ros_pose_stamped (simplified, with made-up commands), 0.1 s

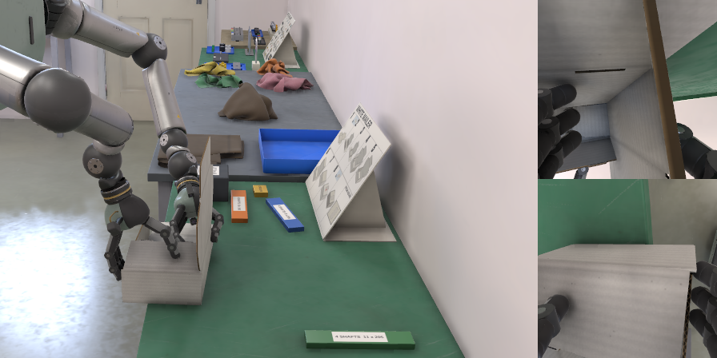R 436 -106 87, 36 3 -93, -92 -12 -37, 104, tips 0 -60 146, 23 61 146, 0 62 147, -23 62 147. L 507 102 45, 39 -77 -50, 92 34 20, 58, tips 0 28 144, 23 -50 145, 0 -48 147, -23 -48 147. Base. Camera 831 -1364 758, -11 93 -35, 99 13 4
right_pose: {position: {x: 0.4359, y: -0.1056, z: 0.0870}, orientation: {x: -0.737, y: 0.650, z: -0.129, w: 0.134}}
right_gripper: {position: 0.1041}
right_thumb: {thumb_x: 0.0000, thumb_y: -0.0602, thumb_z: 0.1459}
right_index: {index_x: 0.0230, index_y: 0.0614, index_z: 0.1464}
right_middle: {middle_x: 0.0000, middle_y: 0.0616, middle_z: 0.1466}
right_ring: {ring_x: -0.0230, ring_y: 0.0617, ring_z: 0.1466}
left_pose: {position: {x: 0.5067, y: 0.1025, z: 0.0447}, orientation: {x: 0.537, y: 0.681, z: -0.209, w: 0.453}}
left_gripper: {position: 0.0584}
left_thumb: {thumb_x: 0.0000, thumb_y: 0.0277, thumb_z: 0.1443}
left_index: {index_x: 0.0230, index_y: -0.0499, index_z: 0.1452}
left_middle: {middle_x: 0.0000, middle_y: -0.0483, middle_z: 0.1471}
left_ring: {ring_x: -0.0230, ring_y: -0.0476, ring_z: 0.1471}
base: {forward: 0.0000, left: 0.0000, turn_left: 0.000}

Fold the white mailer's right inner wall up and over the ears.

right_pose: {position: {x: 0.4375, y: -0.1049, z: 0.0853}, orientation: {x: -0.738, y: 0.651, z: -0.122, w: 0.127}}
right_gripper: {position: 0.1044}
right_thumb: {thumb_x: 0.0000, thumb_y: -0.0619, thumb_z: 0.1449}
right_index: {index_x: 0.0230, index_y: 0.0602, index_z: 0.1469}
right_middle: {middle_x: 0.0000, middle_y: 0.0603, middle_z: 0.1471}
right_ring: {ring_x: -0.0230, ring_y: 0.0602, ring_z: 0.1469}
left_pose: {position: {x: 0.5042, y: 0.1047, z: 0.0345}, orientation: {x: 0.539, y: 0.681, z: -0.200, w: 0.453}}
left_gripper: {position: 0.0433}
left_thumb: {thumb_x: 0.0000, thumb_y: 0.0224, thumb_z: 0.1430}
left_index: {index_x: 0.0230, index_y: -0.0484, index_z: 0.1468}
left_middle: {middle_x: 0.0000, middle_y: -0.0484, middle_z: 0.1470}
left_ring: {ring_x: -0.0230, ring_y: -0.0477, ring_z: 0.1471}
base: {forward: 0.0000, left: -0.0001, turn_left: 0.000}
